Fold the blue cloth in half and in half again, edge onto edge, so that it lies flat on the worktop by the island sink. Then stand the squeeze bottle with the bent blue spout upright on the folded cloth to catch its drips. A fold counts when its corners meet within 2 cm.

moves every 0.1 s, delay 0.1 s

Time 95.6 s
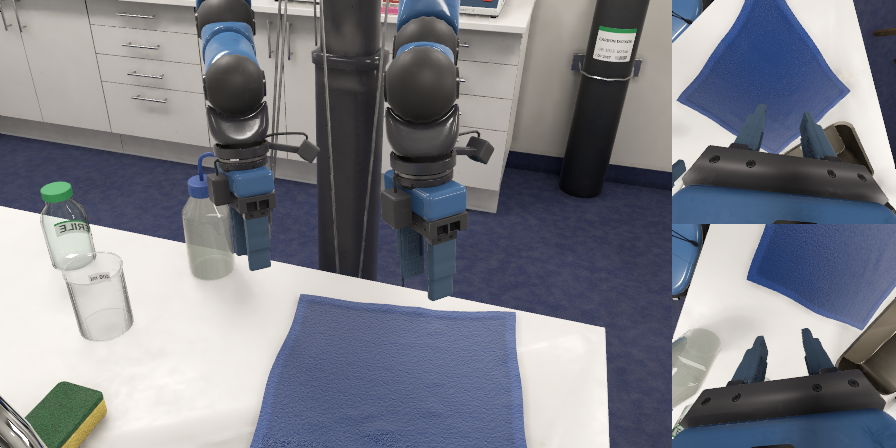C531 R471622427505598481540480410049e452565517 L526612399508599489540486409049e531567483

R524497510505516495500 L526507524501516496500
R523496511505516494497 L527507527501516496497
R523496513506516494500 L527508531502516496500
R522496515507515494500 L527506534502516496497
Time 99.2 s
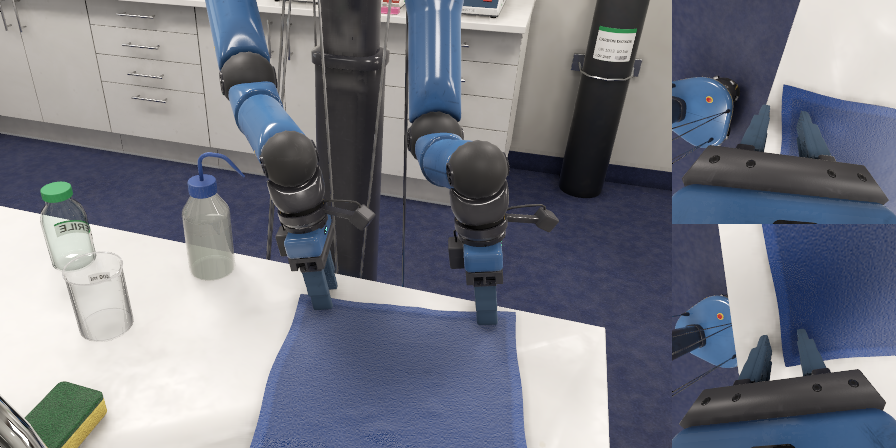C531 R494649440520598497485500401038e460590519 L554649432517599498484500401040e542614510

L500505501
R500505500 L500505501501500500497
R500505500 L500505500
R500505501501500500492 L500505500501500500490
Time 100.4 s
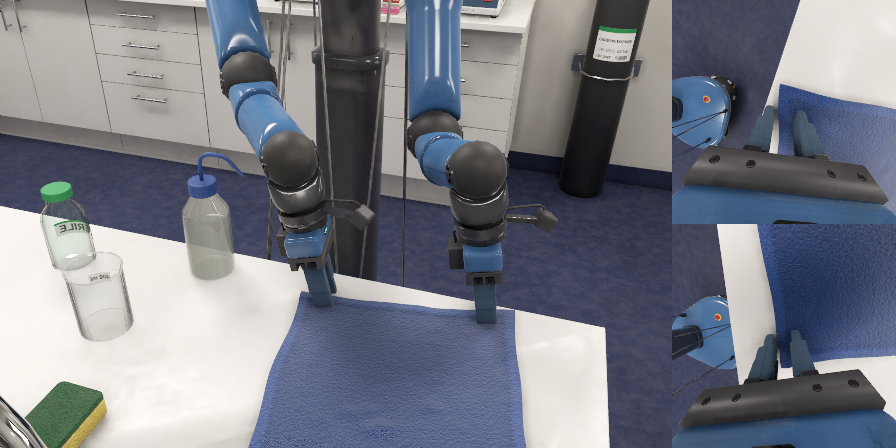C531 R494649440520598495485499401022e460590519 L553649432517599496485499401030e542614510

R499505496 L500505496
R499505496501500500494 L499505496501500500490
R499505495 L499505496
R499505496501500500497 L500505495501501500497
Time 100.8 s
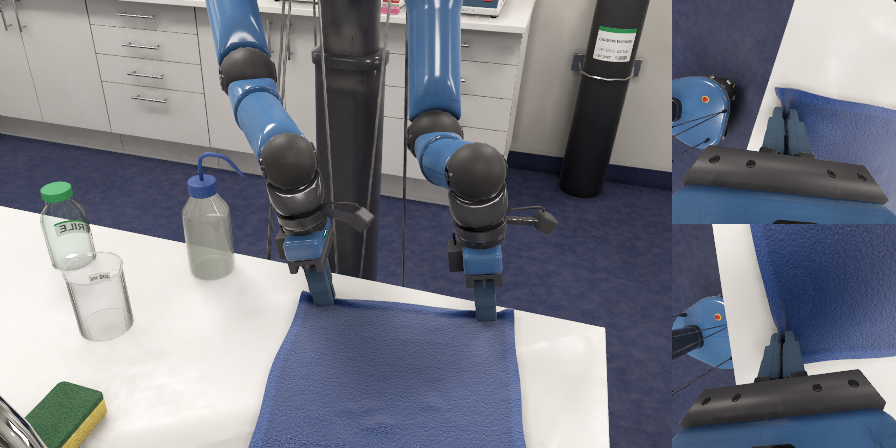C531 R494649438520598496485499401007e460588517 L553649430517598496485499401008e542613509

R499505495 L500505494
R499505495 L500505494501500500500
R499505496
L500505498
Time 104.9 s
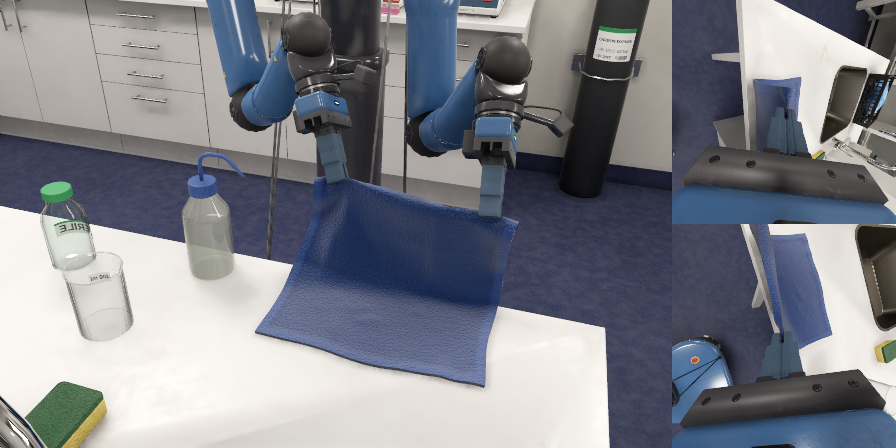C531 R499614468522581446460456419004e457617555 L552615442488576436466436431003e545623538

R481502473506492502500 L489501494508490496500
R480505467508494503500 L488503488510490495500
R484513466510498504500 L490509481512493494500
R489521468511502505500 L491515476515497493500
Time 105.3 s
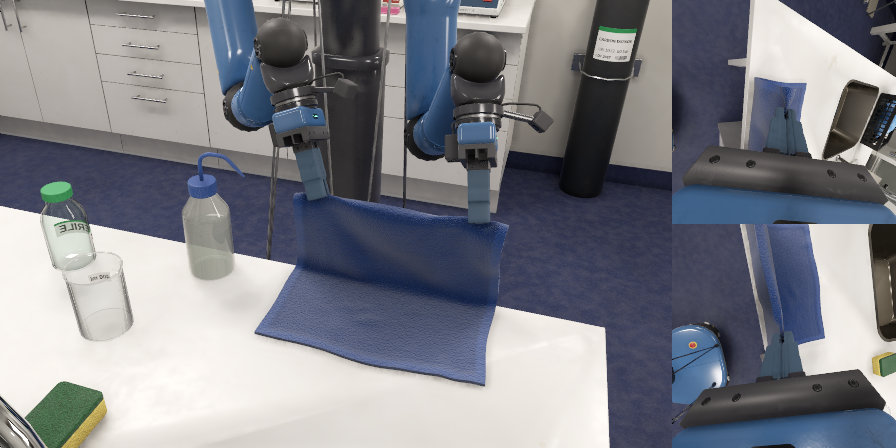C531 R491616456524587457470464412004e455612544 L548616439501584445472448419003e543621531

R491525470511503506500 L491520472516499493500
R490526470510503505500 L491524470515500494500
R489528471508502504500 L490527469514500494500
R490528472508501504500 L489528469513500494500
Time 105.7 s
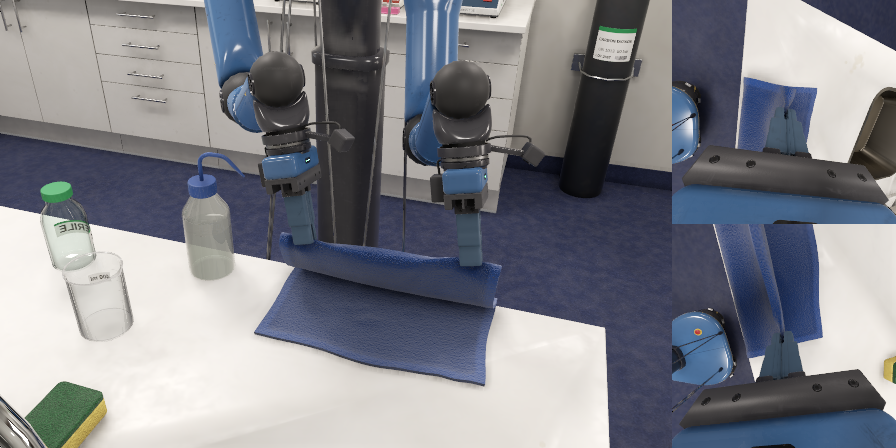C531 R486627442515595471469477408004e456603531 L544626426511594466470471409003e540616514

R490528471507501504500 L488529469512500494500
R491528471506502504500 L489529469510500495500
R492526474504501503500 L491527471507500496500
R493522477502500501500 L492524475504500498500
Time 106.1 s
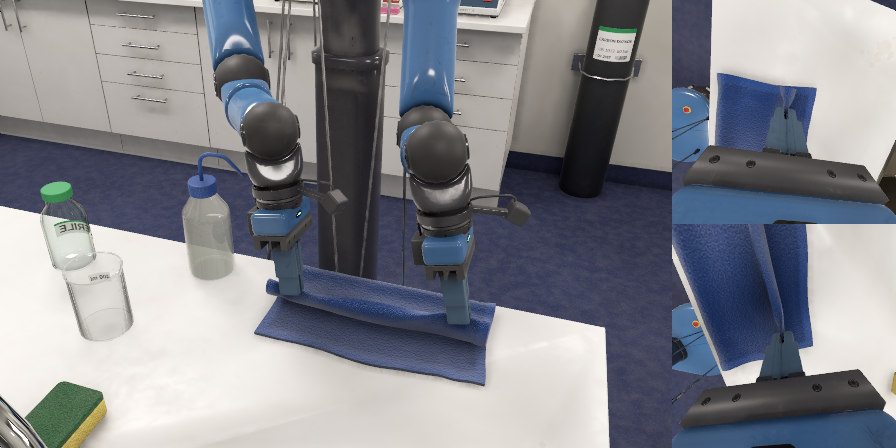C531 R482640429509598482468485406004e457591519 L539639412520597483468490406003e536607499

R494517483 L494519481
R496511489499500500520 L496512487500500500521
R498505495 L498506494
R500501499
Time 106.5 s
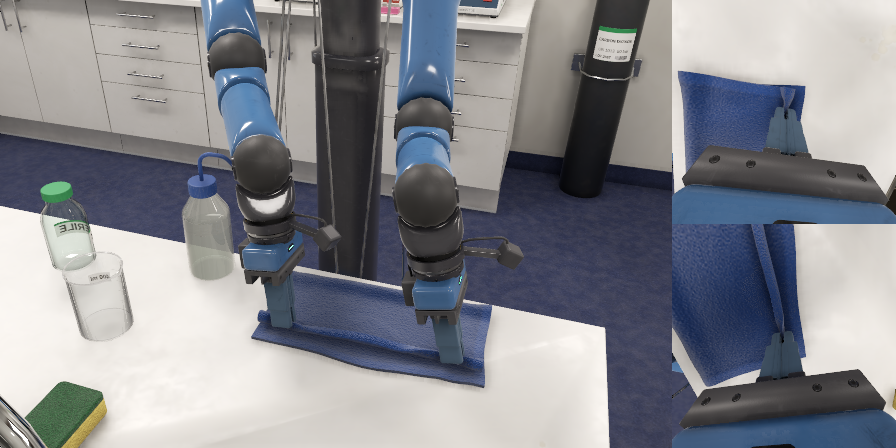C531 R480647422509598483469486406004e457579510 L536646404521597486468493405003e534601491

hold
hold
hold
hold
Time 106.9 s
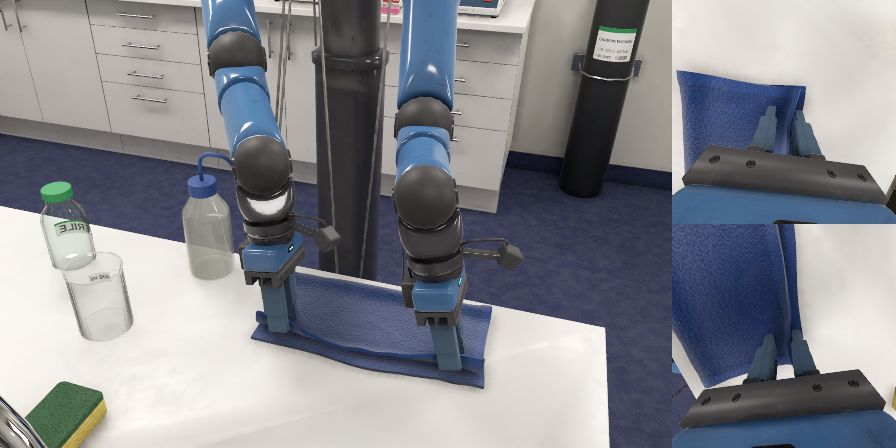C531 R480647422509598482469486406024e457579510 L536646404521597486468493405024e534600491

hold
R499497498500500500508 L499497498500500500508
R498493495500500500510 L498494495
R498482496 L498486495
R500472501500499501515 L499480497500499500503
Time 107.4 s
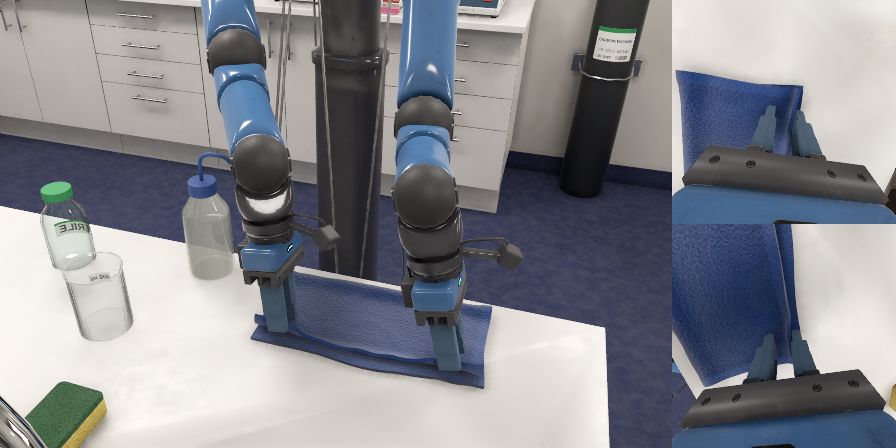C531 R479645421509598482469486406024e457577509 L536645403521597486468493405032e534599490

R502475514499497502500 L500484499500497501500
R504483526497496504500 L502493500500494502500
R506488533497495505504 L503498501500492502500
R507489539496493506500 L503499501500491503500
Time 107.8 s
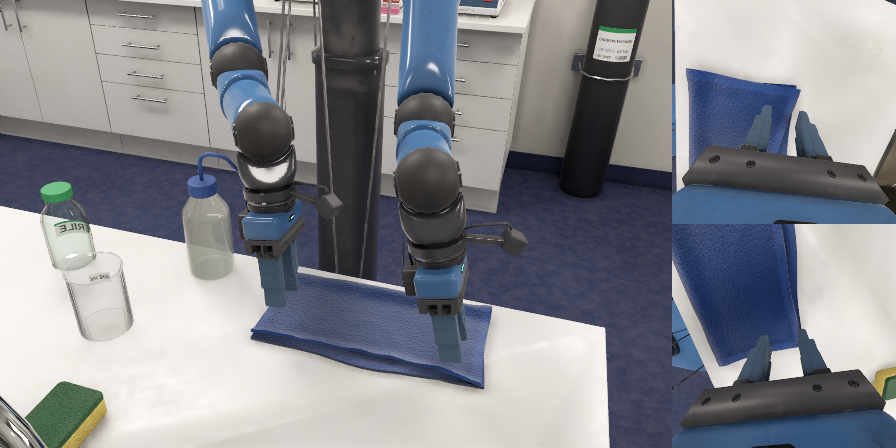C531 R480636426507598480473483405039e457587515 L536639402520597487473493404035e534597488

R506490546495491507504 L503500501500489503500
R504491547494489509500 L504501502500488503503
R501490542494487510500 L503500502500488503500
R499490536493487510500 L503500502500488504500
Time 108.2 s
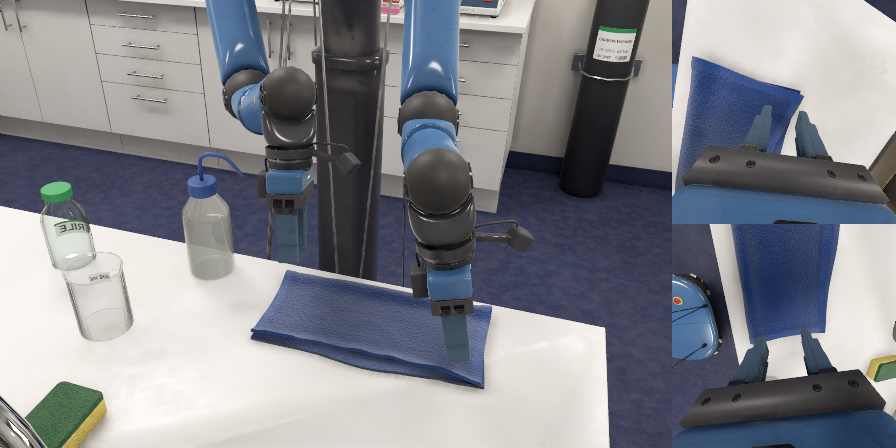C531 R482631445499596473487473405047e458603532 L538640403518598490489492401035e535596487

R497491530493487511504 L503500502500488504500
R496493525493487511500 L504500502500487503500
R496494522493486511500 L504500502500487503500
R495494521493486511500 L503500502500488503500
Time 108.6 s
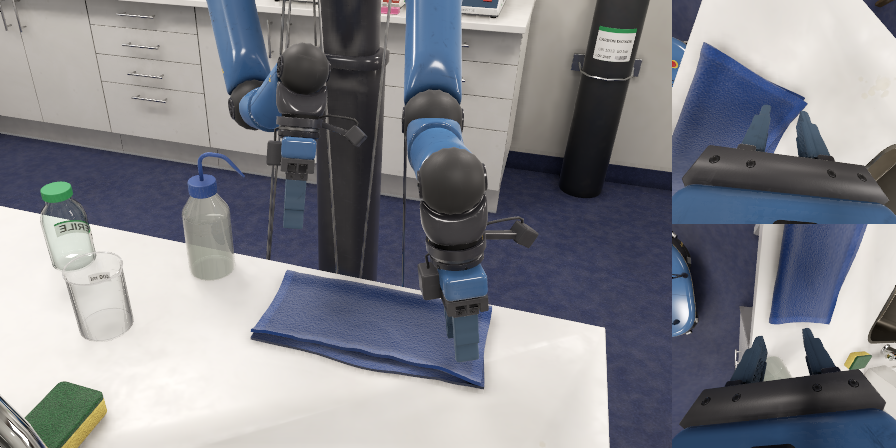C531 R481626459491592461511462408051e458612545 L539640403514599493509492401038e537595486

R495493520492487510503 L503500502500488503500
R494494518492487510500 L504500503500488504500
R493494515493487511500 L504500503500488504503
R493494514493487511500 L504501503500488503500
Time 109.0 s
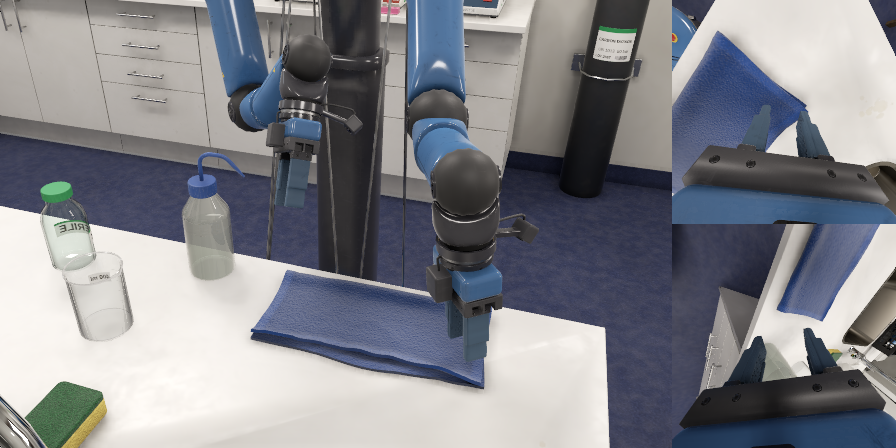C531 R479624467486584448536455418054e455617557 L541640404510599496528493404038e538595486

R492494512492487510504 L503501502500488503500
R490493510492487510500 L503500502500488503500
R489493508493487511500 L504500503499488503500
R487493506493487511500 L504500504499488504500
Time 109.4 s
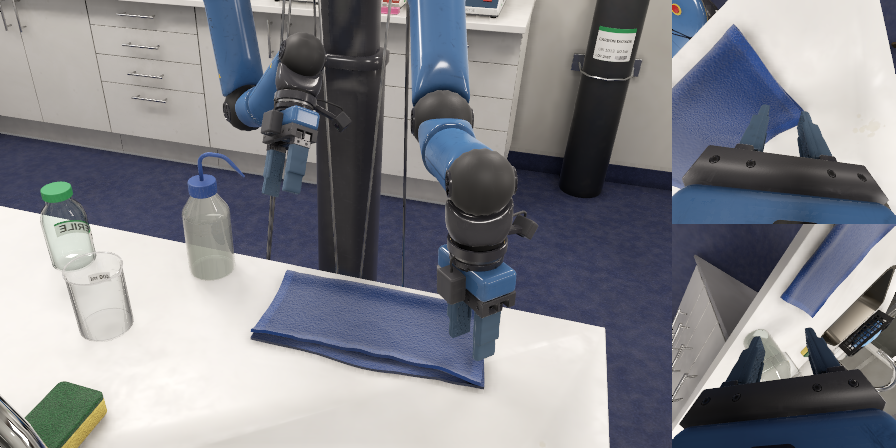C531 R475621473485575436559454433058e450621568 L542640405506600497545495411041e540595486

R486492505493487510504 L504500503500488504500
R486492504493487510500 L504501503501488503500
R485492503492487511500 L504501503500488503500
R484492503492488511500 L503501503500488504500
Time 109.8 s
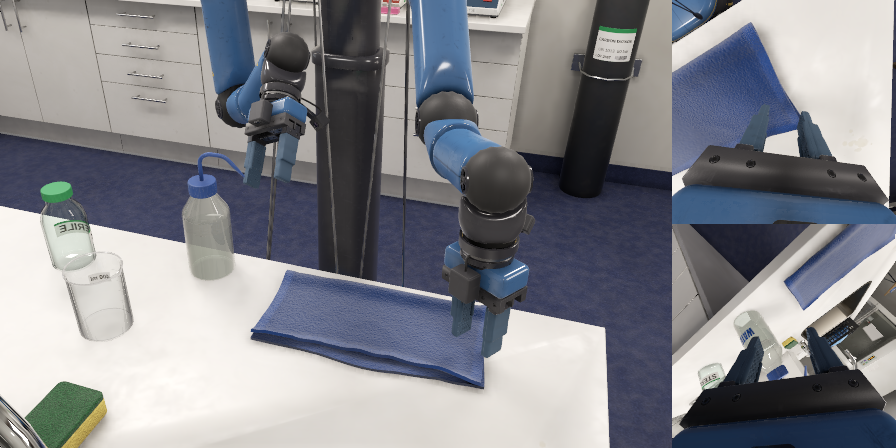C531 R469617475488566425578459452062e445623577 L544641407501600497561497421041e542596487

R484492504493487510504 L503500504500488504500
R484492503493487510500 L504500504500488503500
R484493502492487510500 L504500503500488503500
R483493502492487510500 L504500503500488503500
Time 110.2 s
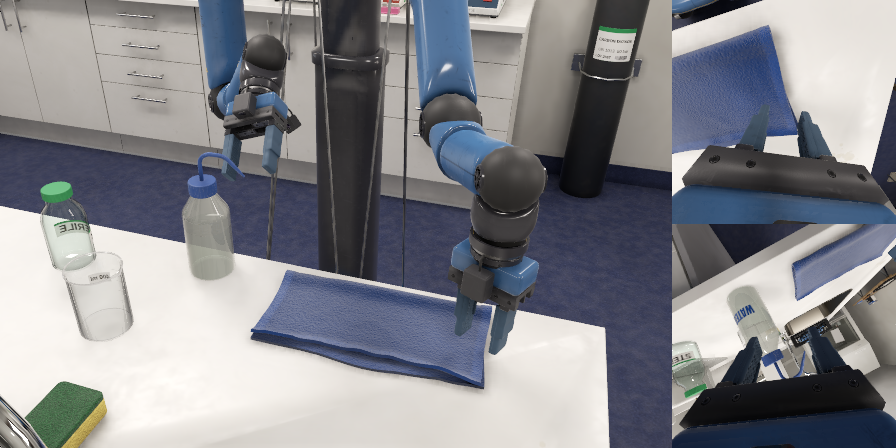C531 R462614476494555417591469473066e439624587 L546641408496600497575501434041e544598488

R482492501492487510503 L505501504500488504503
R482492500492487510500 L505501504500488504500
R482493499492487511500 L505501504500488503500
R482493498492487510500 L504500504500488503500
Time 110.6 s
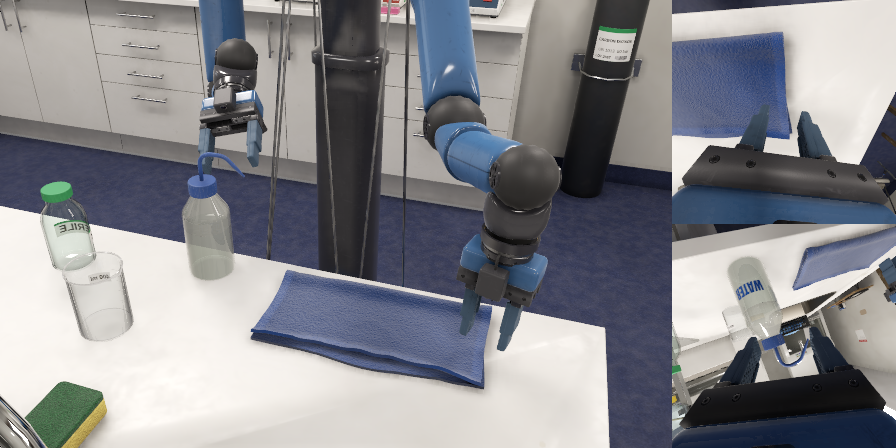C531 R454610477504544410598482496069e437623597 L548641410491600496586505449042e547600490

R483493498493488509503 L504500504500489503500
R484495498494490508500 L504501504500490503500
R487496497495492507500 L503501503500492502500
R493497498497495504500 L502500501500496501500
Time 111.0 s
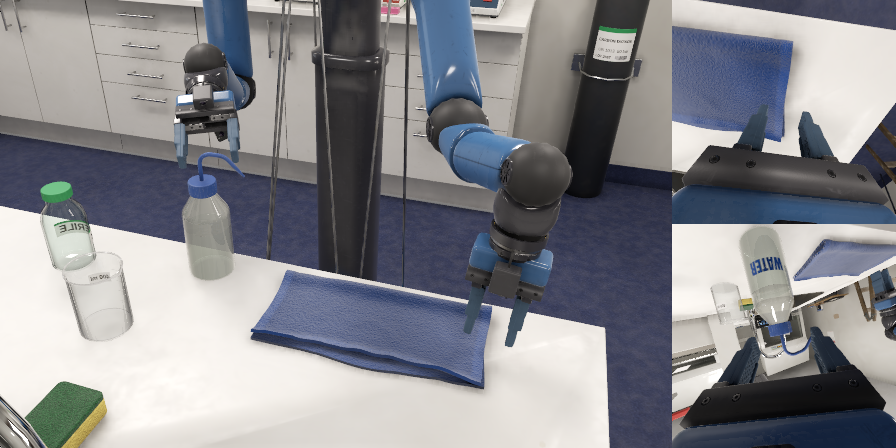C531 R447608476515536408599496515072e440623601 L549642411487599494593510465044e548602492

hold
R500500500
L500499500500500500500
L499500500
L495507498500497500500
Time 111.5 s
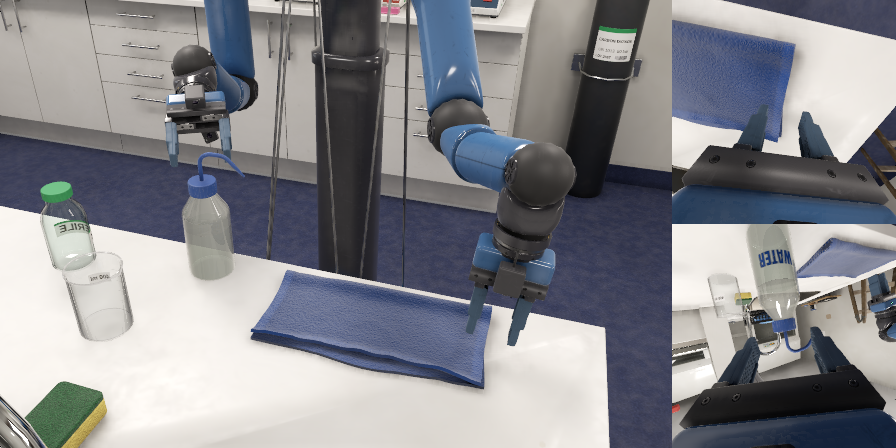C531 R445607475518534408598500519072e441623600 L550642412487599493594511468044e548602493

L490515496500494500500
L492516497
L497513499
L500510500
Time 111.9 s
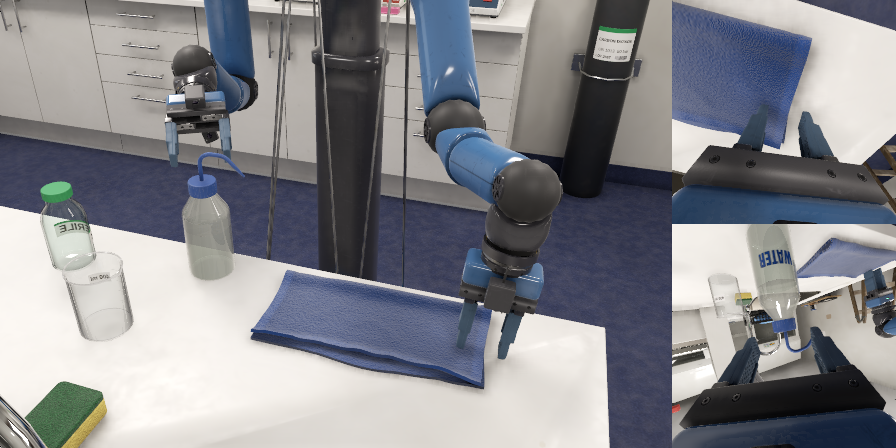C531 R445607475518534408598500519072e441623600 L547647410487599493596511473044e547602493

L501508501
hold
L501504501500499500492
hold
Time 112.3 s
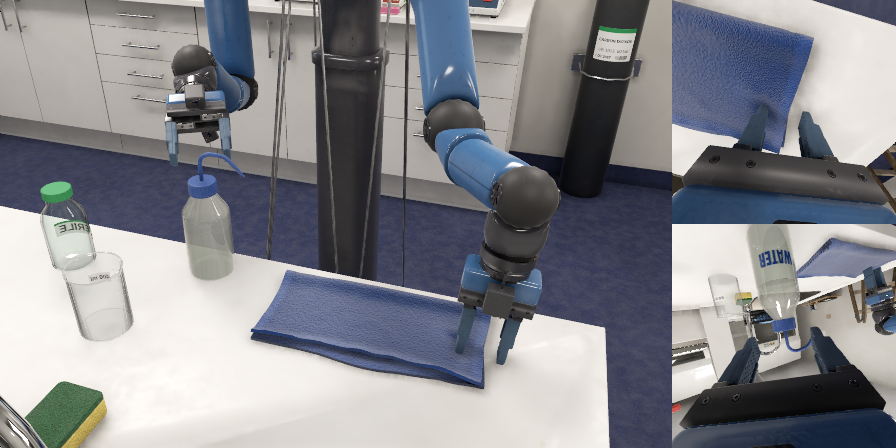C531 R445607475518534408598500519072e441623600 L547649410487599492596510473044e547602493

L500504501501500500500
hold
hold
hold
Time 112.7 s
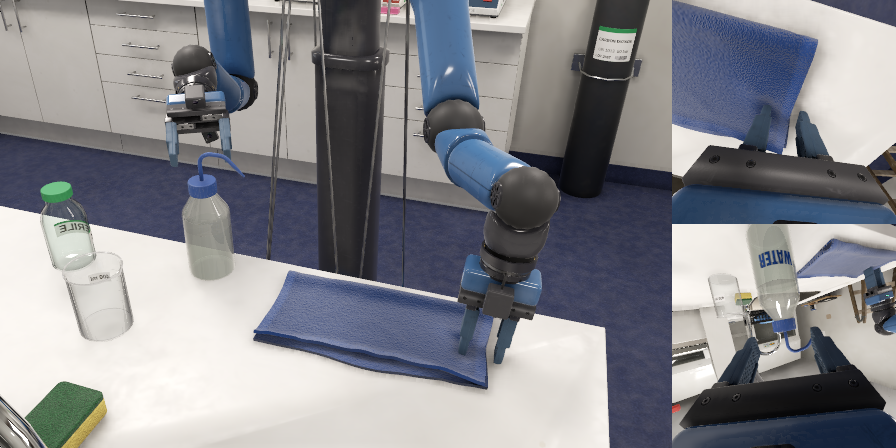C531 R445607475518534408598500519072e441623600 L547649410487599493596510474036e547602493

L500504501500500500492
L498504501
L497503501500500500490
L496503502
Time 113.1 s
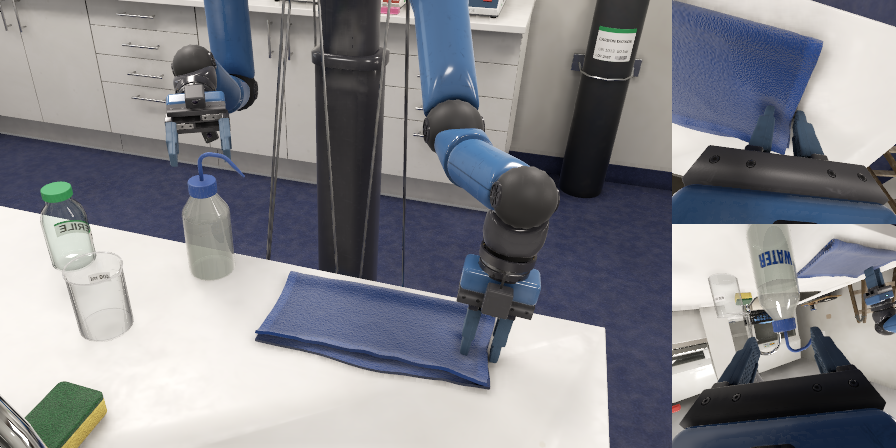C531 R445607475518534408598500519072e441623600 L546649411487599492596511473022e547603494

L496504502500500499494
L495504502
L495504502501500500495
L495504502
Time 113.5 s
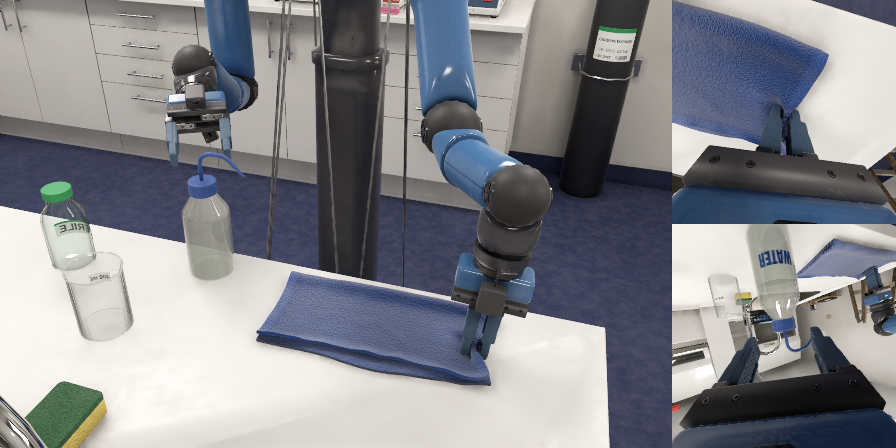C531 R445607475518534408598500519072e441623600 L545649411487599492596510474009e546603494

L496504501500500500497
L496504501
L497504501
L498504501
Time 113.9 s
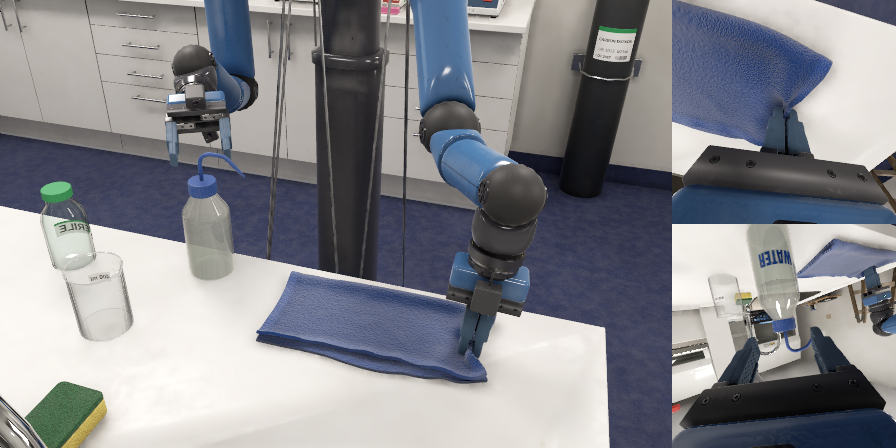C531 R445607475518534408598500519072e441623600 L543649411487599492596510474007e545604495

hold
hold
hold
L499504501
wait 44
L499501501
L500494501
L503485499
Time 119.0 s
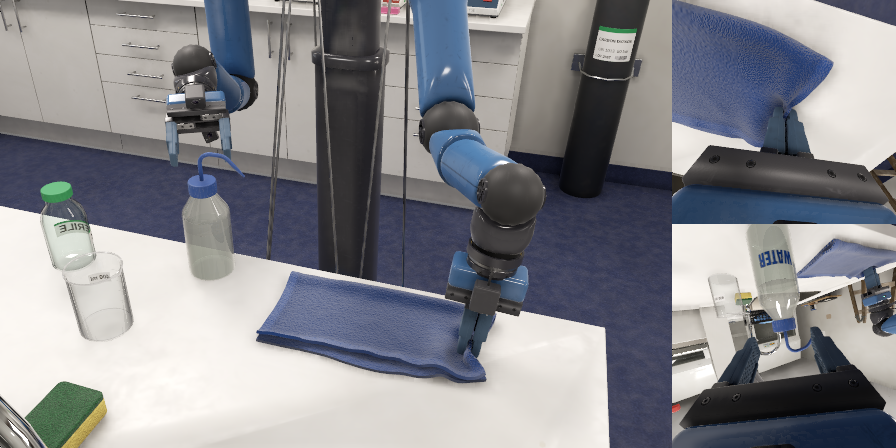C531 R445607475518534408598500519072e441623600 L543649412487599492596510474006e545604495

L510476497500500500490
L505472499
L488475504498500501500
L473477508495500501500
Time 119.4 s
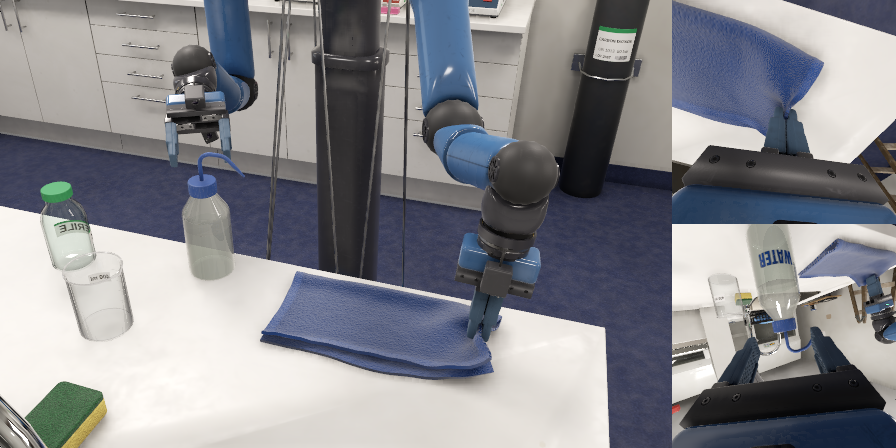C531 R445607475518534408598500519072e440623600 L545640411487599492596510474005e546602493

L467479510493499501500
L469479508491499501500
L476480507491499499500
L485484505492500498500
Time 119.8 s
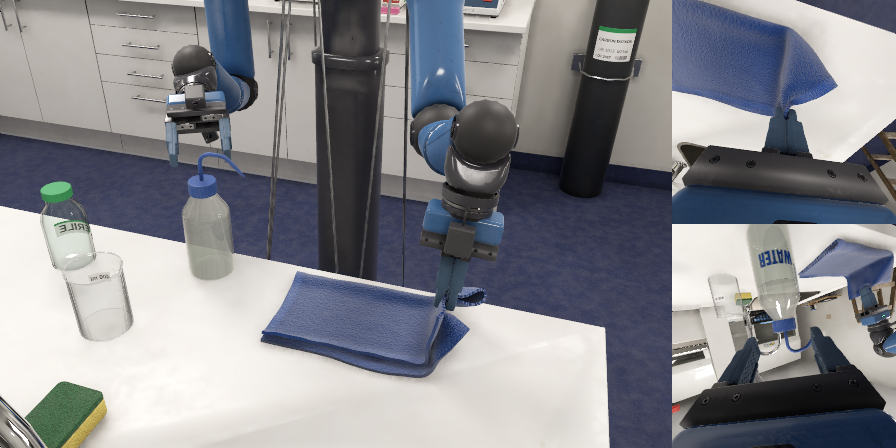C531 R445607475518534408598500519072e440623600 L532630414486597481596509474005e541606498

L493492502496500499500
hold
hold
hold
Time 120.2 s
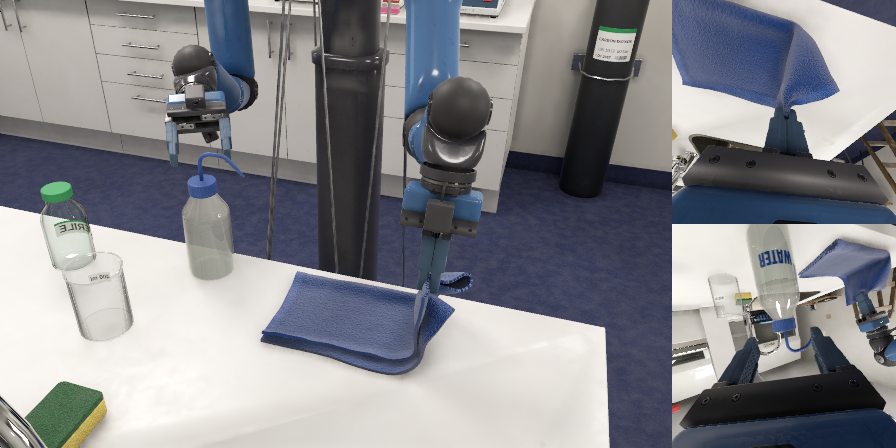C531 R445607475518534408598500519072e441623600 L528626416488596475596505474005e539608501

hold
hold
L495492508495500500500
L488485516490500499500
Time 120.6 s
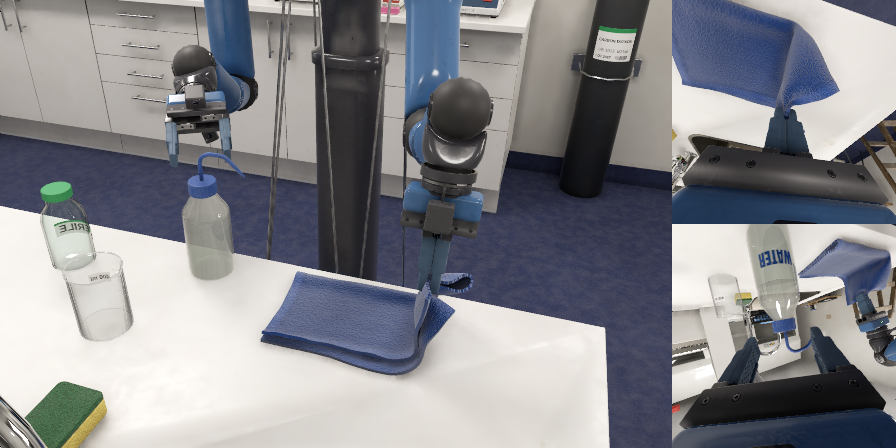C531 R445607475518534408598500519072e441623600 L528625416488596474596505474005e539608500

L475484518490500493500
L462489516493501488500
L458502513498500485500
L459515511502499483500
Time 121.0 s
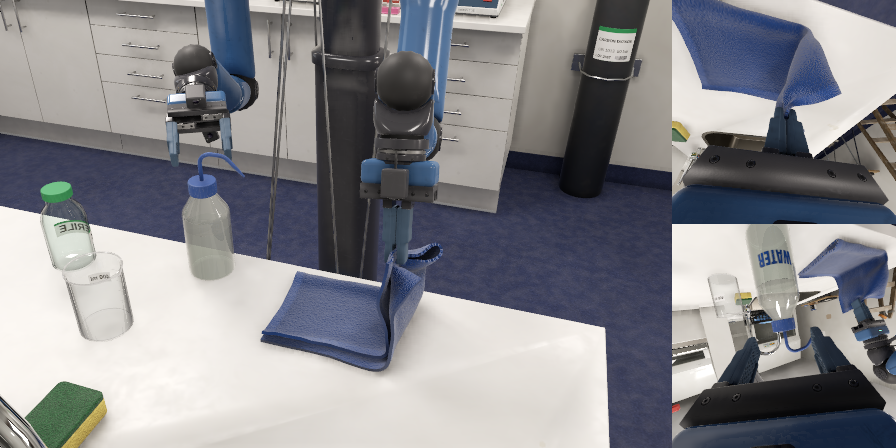C531 R445607475518534408598500519072e441623600 L516620423499592462596490473005e533612508

L461523510505498484500
L462527510506498486500
L464528510506498488500
L466528510507497490500
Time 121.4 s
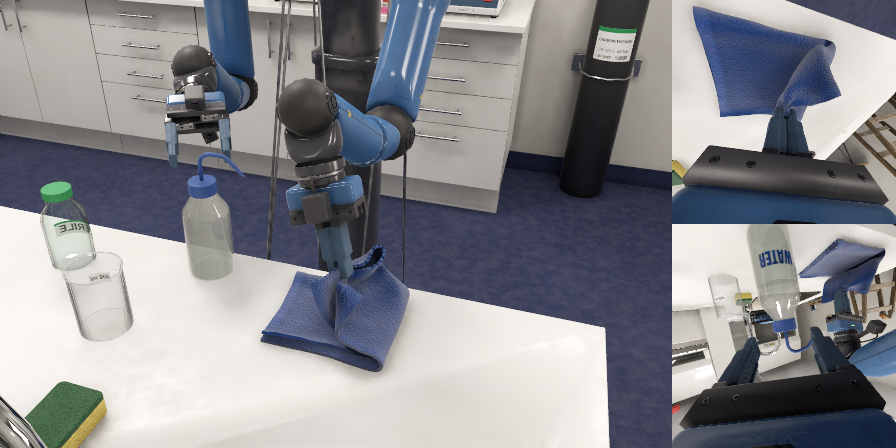C531 R445607475518534408598500519072e440623600 L498631428522593469592470474005e520611510

L469526509507497492500
L472523508506497495500
L479518506
L485512504501500500500
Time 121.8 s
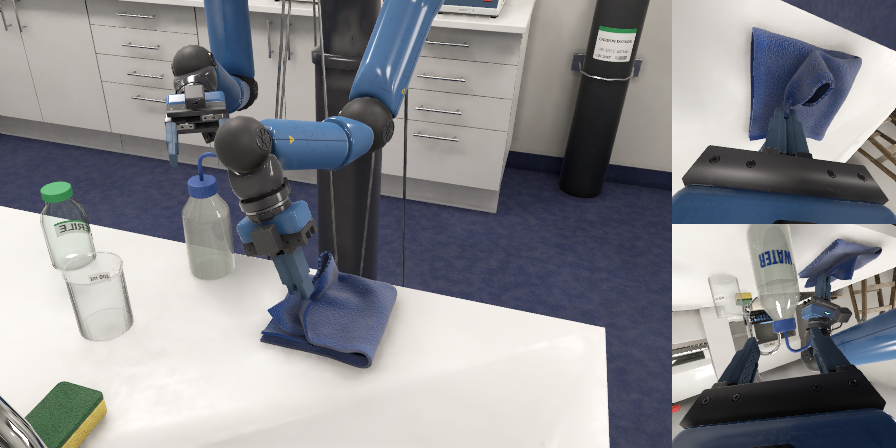C531 R445607475518534408598500519072e441623600 L485642432533592479589462476004e511606508

L493506503
hold
hold
hold
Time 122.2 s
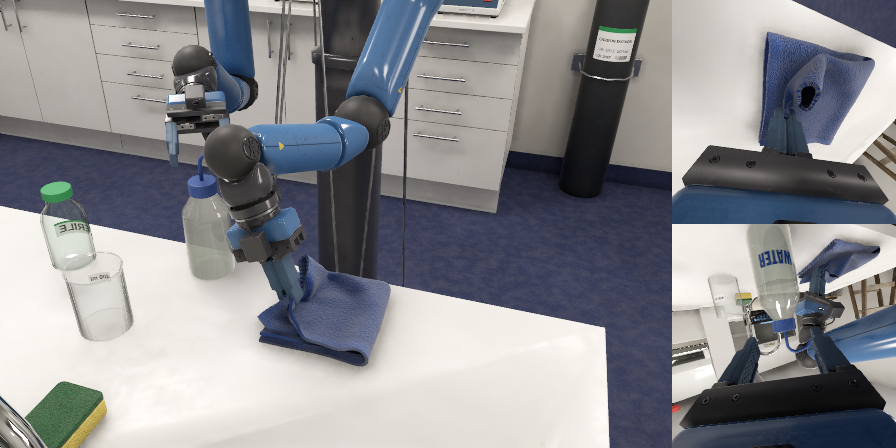C531 R445607475518534408598500519072e441623600 L482644433533592480589463475005e509606508

hold
L498500497
L497500495500500500521
hold
L500499499
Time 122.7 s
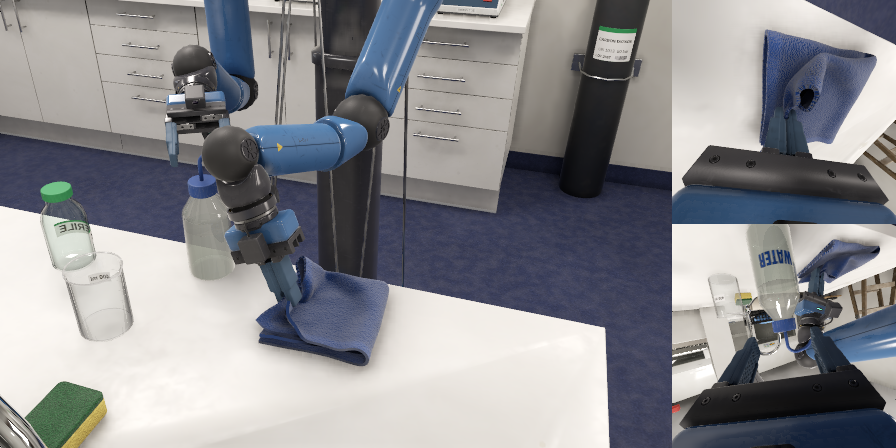C531 R445607475518534408598500519072e441623600 L482644431533592480589463475005e509605507

hold
hold
hold
L499499500500500500508
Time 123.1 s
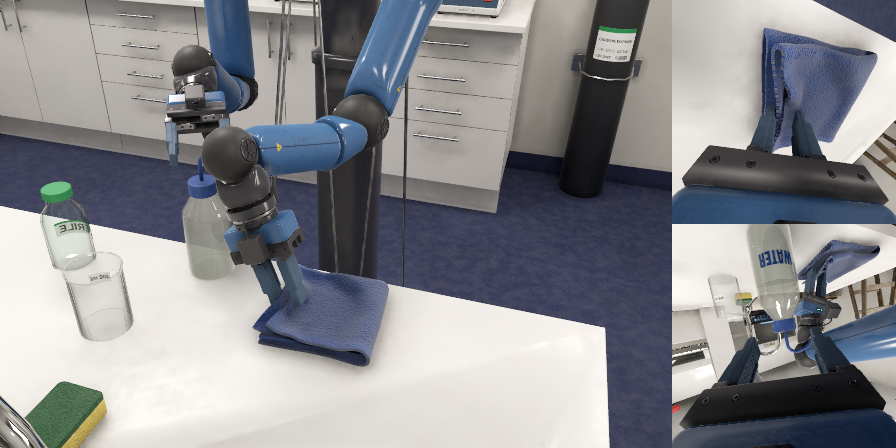C531 R445607475518534408598500519072e441623600 L482644431533592480589463475026e509605507

L496495501501500504500
L495490501501500507500
L506480497499501508500
L520473491497501508500
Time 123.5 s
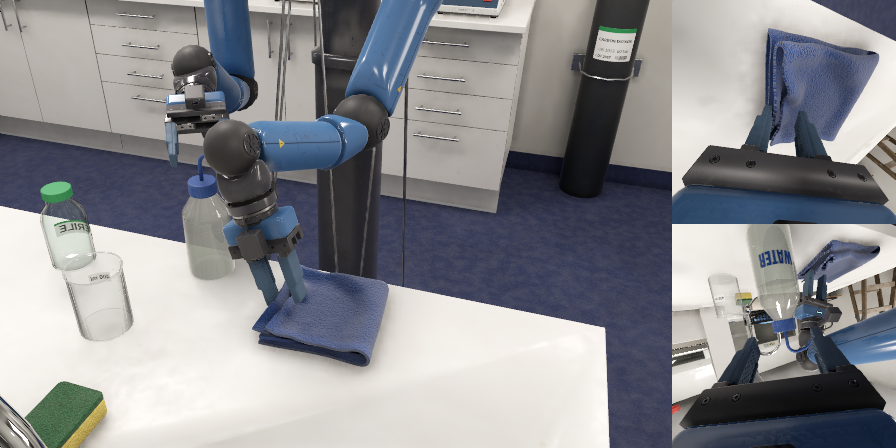C531 R445607475518534408598500519072e441623600 L480642431528594480591468475034e509605506

L535477486498501506500
L544485483499500503503
L548489481499500501500
L548490480499500501504
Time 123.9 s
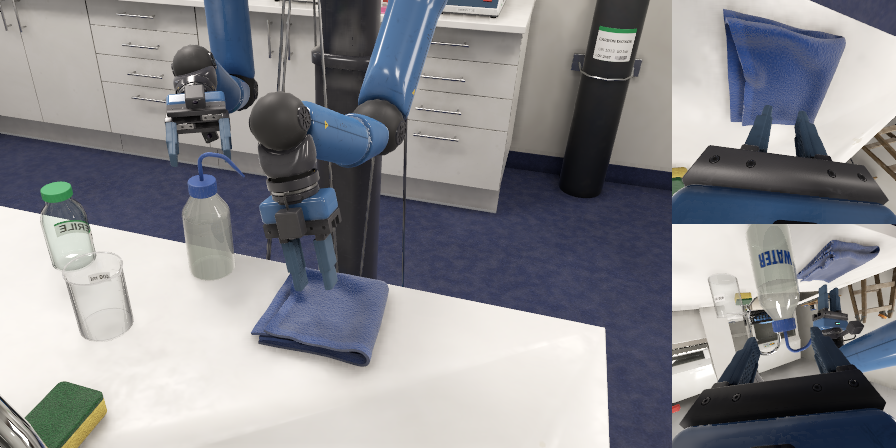C531 R445607475518534408598500519072e441623600 L494633426519596477593475474034e517607505

L548489482498500502500
L548488483497501504500
L548488485496501505500
L548488486494501507500
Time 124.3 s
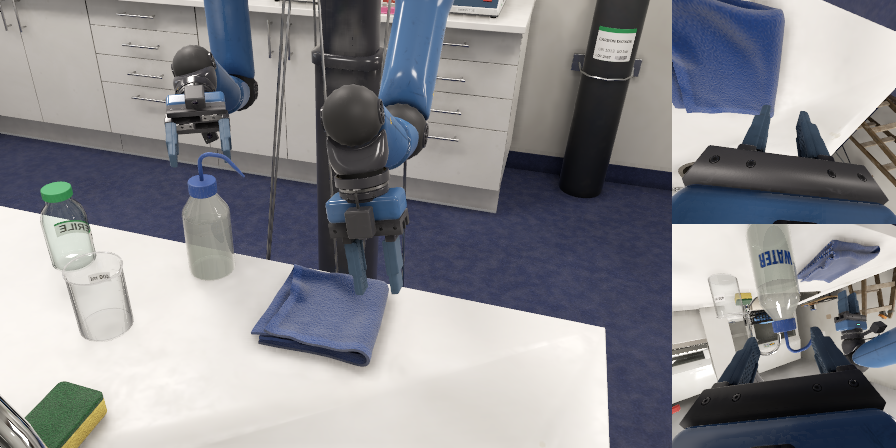C531 R445607475518534408598500519072e441623600 L515628417515596474594478474038e527607501

L548488487493501508500
L548489489493501509503
L546489490492501510500
L543490491492501511500
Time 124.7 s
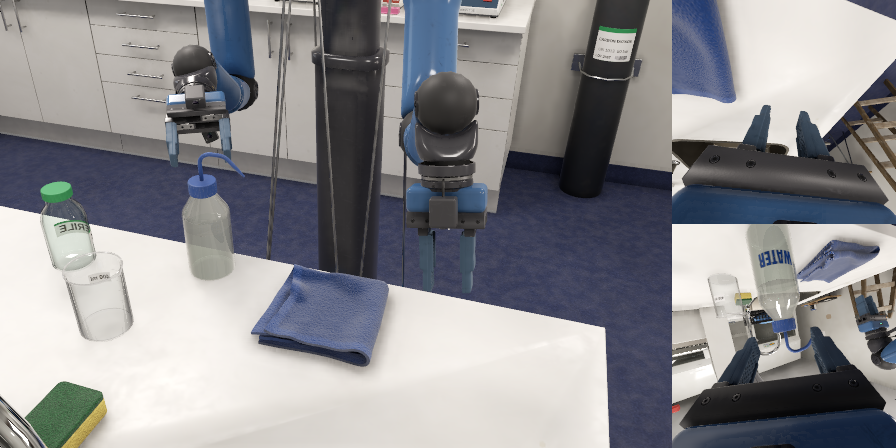C531 R445607475518534408598500519072e441623600 L537623412503594465596488474038e539608501

L537492493493501510500
L529494495494501507500
L516496497497501504500
hold
